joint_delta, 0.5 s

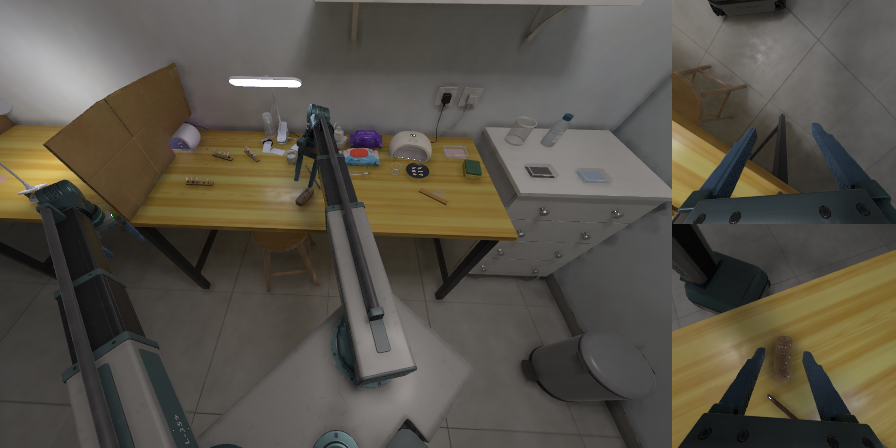R joints 32 164 139 21 -112 46, 616 -429 835, -14 48 -87, 96 28 0, 55. L joints 0 139 203 0 -90 0, 793 170 803, 0 0 -100, 0 100 0, 80. Torso joints 553. Camera 17 -51 1495, 44 -40 -80, -67 -74 0

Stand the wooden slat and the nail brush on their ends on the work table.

T490
